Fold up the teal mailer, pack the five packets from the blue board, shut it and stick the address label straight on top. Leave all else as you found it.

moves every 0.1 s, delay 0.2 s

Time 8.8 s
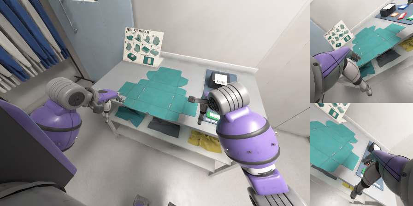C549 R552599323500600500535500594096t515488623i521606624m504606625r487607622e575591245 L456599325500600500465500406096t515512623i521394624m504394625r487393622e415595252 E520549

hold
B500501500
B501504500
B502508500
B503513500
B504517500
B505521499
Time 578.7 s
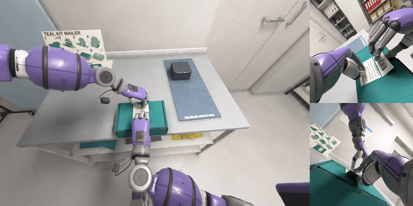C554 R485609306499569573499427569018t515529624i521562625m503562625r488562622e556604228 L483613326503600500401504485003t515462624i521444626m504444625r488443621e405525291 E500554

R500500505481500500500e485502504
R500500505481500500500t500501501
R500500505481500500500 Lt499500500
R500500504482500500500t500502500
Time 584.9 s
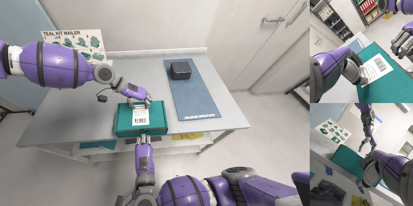C554 R486626284495578562494438578037t515521624i521573625m504573625r488573622e565600247 L483609321501600501400501492044t515483625i521424625m504424625r487423621e404522290 E500554

L500507497
L500507499
hold
L500500500
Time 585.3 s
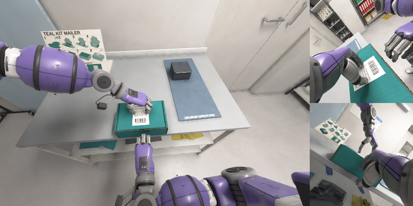C554 R486626284495579562494438578037t515521624i521573625m504573625r488573622e565600247 L483612317501600500400501492044t515483625i521424625m504424625r487423621e405522290 E500554

L500496498
L500492493
L501491486
L502495477
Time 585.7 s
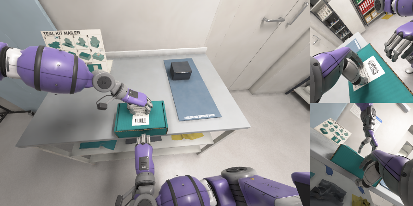C554 R486626283495579562494438578037t515521624i521573625m504573625r488573622e565600247 L483611316501600500400501492044t515483625i521424625m504424625r487423621e404520289 E500554

L502499474e501487499
L501504483e501497500
L500508492e501506501
L501509497e499509501
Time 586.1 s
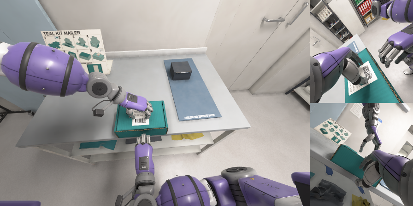C554 R486626284495579562494438578037t515521624i521573625m504573625r488573622e565600247 L484609307501600500400501492044t515483625i521424625m504424625r487423621e404515289 E500554

L500507499
L500504500
L500501500
L499494500e492505494
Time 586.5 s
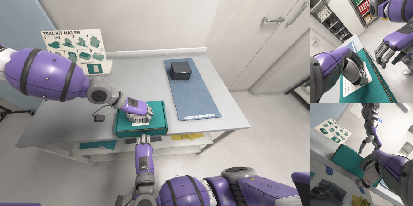C554 R486626283495579562494438578037t515521624i521573625m504573625r488573622e565600247 L484612306501600500400501492044t515483625i521424625m504424625r487423621e404518289 E500554

L496487502e483507487
L488481504500497498500e479505481
L480479507500494497500e474501475
L472478510501492497500
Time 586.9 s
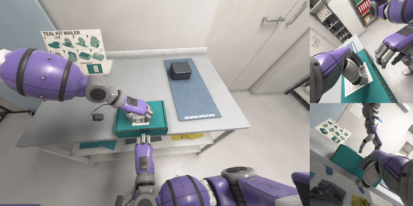C554 R486626284495579562494438578037t515521624i521573625m504573625r488573622e565600247 L483608307502600500400502492044t515483625i521424625m504424625r487423621e399519285 E500554

L465477512501491496500
L461479512501490496500
L458482512500489496500
L453486512500489497500
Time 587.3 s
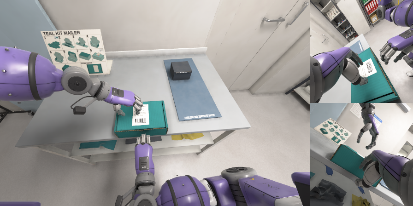C554 R486626283495579562494438578037t515521624i521573625m504573625r488573622e565600247 L468597312508600502403508478044t515483625i521424625m504424625r487423621e386520269 E500554

L449489512501490497500
L448490511501490497500
L457492509500492498500
L476496505500495499500
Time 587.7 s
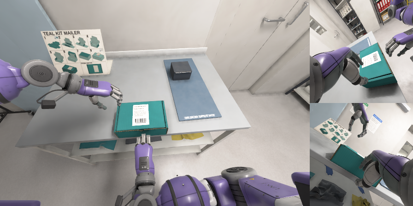C554 R486626283495579562494438578037t515521624i521573625m504573625r488573622e565600247 L450592316512599505407513465044t515483625i521424625m504424625r487423621e378524251 E500554

hold
hold
hold
R497500506
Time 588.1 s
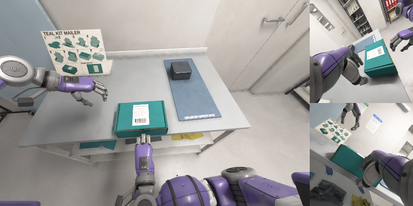C554 R486626283495579562494438578037t515521624i521573625m504573625r488573622e565600247 L441591318513599506410514459044t515483625i521424625m504424625r487423621e377525247 E500554

R494500512
R494500515
R496500515
R498500514
